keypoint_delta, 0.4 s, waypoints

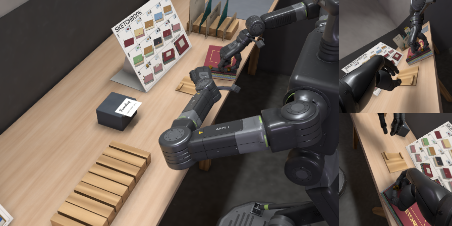R 255 975 1388, 1 100 -1, -97 1 -26, 5, tips 18 33 106, 19 61 108, 7 45 63, -10 43 56, -22 42 51. L 130 918 1219, -4 85 53, 6 53 -85, 15, tips 15 -32 125, 21 -62 125, 4 -62 125, -12 -63 122, -27 -65 109. Base. Camera 1016, 0 66 75, 100 0 0

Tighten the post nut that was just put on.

R500500500507500502493500498t500495500i499506499m500499505r500499502l500499501 L500500500499498504500503496t500500500i500500500m500500500r500500500 B500500500
